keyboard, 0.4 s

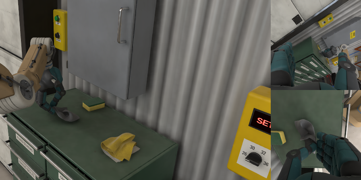R -319 563 1056, 7 99 11, -77 12 -62, 0, tips 0 -10 177, 43 13 182, 14 13 182, -14 13 182, -43 13 182. L -847 534 1085, 89 3 46, 25 -87 -43, 156, tips 0 96 180, 43 -93 184, 14 -93 184, -14 -93 184, -43 -93 184. Camera 634, 4 40 92, 100 -9 0

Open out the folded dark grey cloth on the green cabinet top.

R> d3 r44 s4 i8 q2 l6
